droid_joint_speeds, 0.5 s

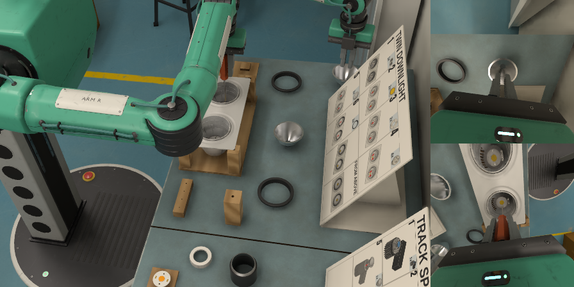R joints 89 5 -84 95 -90 97 0, 493 101 947, -1 -2 -100, -100 -1 1, 25. L joints 84 20 -79 42 -100 91 -78, 806 252 881, 0 0 -100, 98 -17 0, 9. Torso joints 568. Base. Camera 738 -957 1868, -18 65 -74, 98 19 -6

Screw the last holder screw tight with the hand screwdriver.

[0.00, 0.02, 0.01, 0.02, 0.00, 0.00, -0.02, 1.00, 0.00, 0.00, 0.00, 0.01, 0.00, 0.00, 0.00, 0.91, 0.000, 0.000, 0.000, 0.000]
